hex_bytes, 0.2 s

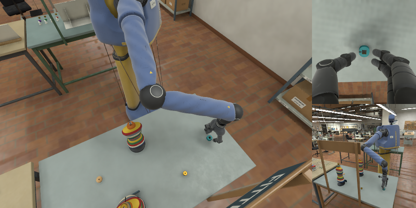R 382 1019 438, -1 100 1, -38 -2 92, 45, tips 0 -34 176, 15 33 179, -15 33 178. Base. Camera 1076, -1 82 57, 100 1 0

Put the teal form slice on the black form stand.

803803817800800800B46800800800800800800800800800800800800
